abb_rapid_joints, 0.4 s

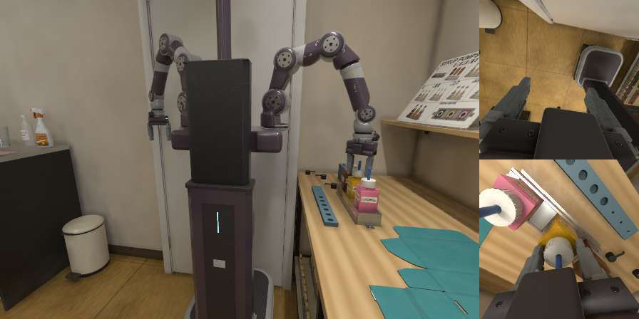R joints 102 14 51 93 0 22 115, -8 -514 144, 0 0 -100, 59 80 0, 55. L joints 61 -1 40 111 0 30 -61, 197 442 231, 0 0 -100, 0 -100 0, 94. Torso joints 770. Base. Camera -907 -223 394, 95 19 -23, 19 -98 -1
T_ROB_R: MoveAbsJ [101.7,13.9,50.5,93.2,-0.4,22.3,115.2], vmax, fine, tool0;
T_ROB_R: g_MoveTo 54.9;
T_ROB_L: MoveAbsJ [61.5,-0.9,40.3,111.0,-0.1,29.7,-61.4], vmax, fine, tool0;
T_ROB_L: g_MoveTo 94.0;
Set_torso [770.0];
Set_base [0.0,0.0,0.0];

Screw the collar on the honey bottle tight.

T_ROB_R: MoveAbsJ [101.8,14.2,49.9,93.6,-0.3,22.2,64.2], vmax, fine, tool0;
Set_base [0.2,-0.2,0.0];
